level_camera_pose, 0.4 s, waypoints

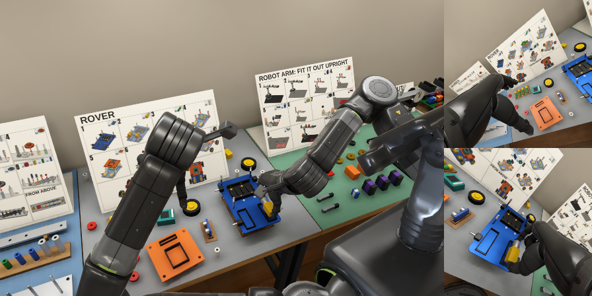R 130 669 562, 0 100 0, -38 0 92, 37, tips 15 11 124, 15 80 125, 6 45 62, -10 42 56, -22 42 51. L -104 479 452, 0 100 0, 48 0 -88, 96, tips 15 12 123, 21 -106 124, 4 -106 125, -13 -107 122, -28 -104 102. Base. Camera 758, 0 64 77, 100 0 0
R533667390500600500462500592037t500500500i500500500m500500500r500500500l500500500 L474620363500600500548500412096t500500500i500500500m500500500r500500500l500500500 B500500500

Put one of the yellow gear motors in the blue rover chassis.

R533669390495600501463498593022t501518498i502481497r499500500l501499501
